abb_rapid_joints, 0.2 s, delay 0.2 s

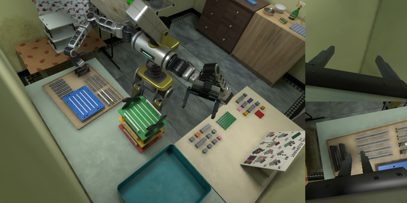R joints 85 80 -106 97 95 -91 21, 298 -441 141, -40 4 -92, 9 100 0, 24. L joints 145 92 -87 116 -117 80 -146, 392 490 652, 93 34 -17, -34 94 0, 110. Torso joints 476. Base. Camera 875 558 1268, -51 -30 -81, -64 76 12
T_ROB_R: MoveAbsJ [84.8,80.0,-106.3,97.0,95.5,-90.7,21.3], vmax, fine, tool0;
T_ROB_R: g_MoveTo 23.7;
T_ROB_L: MoveAbsJ [145.1,91.6,-87.2,115.9,-117.1,79.8,-145.7], vmax, fine, tool0;
T_ROB_L: g_MoveTo 110.0;
Set_torso [476.0];
Set_base [0.0,0.0,0.0];

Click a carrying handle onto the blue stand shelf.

T_ROB_R: MoveAbsJ [83.5,77.6,-113.4,82.7,96.6,-85.0,8.6], vmax, fine, tool0;
